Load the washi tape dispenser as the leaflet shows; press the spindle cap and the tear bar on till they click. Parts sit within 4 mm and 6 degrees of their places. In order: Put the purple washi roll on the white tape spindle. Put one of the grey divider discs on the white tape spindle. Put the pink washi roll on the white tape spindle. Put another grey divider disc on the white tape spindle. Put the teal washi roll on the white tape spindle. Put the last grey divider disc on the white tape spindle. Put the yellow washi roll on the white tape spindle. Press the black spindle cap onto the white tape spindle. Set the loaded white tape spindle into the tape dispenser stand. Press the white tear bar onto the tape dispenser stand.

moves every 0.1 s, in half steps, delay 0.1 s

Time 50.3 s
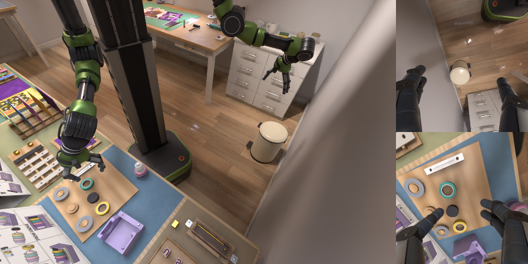C550 R398665340501600501583499556067t500457646i512542646m488542647e393595433 L613650469500600500442500582126t500575645i512426647m488426647e541575475

R425522478500512502500
R425520478500510502500
R423520476498510502500
R421522476498510502500
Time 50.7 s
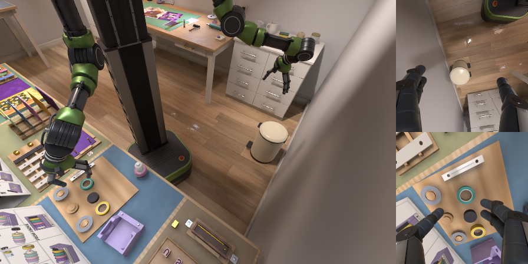C550 R385669336501600501586499551067t500457646i512542646m488542647e394595429 L613650469500600500442500582126t500575645i512426647m488426647e541575475

R423524476498510502500
R429526477
R435530479
R445534483
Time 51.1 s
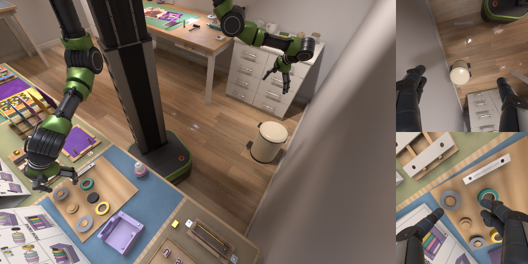C550 R372673331500600500589500546067t500457646i512542646m488542647e394595423 L613650469500600500442500582126t500575645i512426647m488426647e541575476

R461540488
R476542495
R490540500500500500500
R498532502
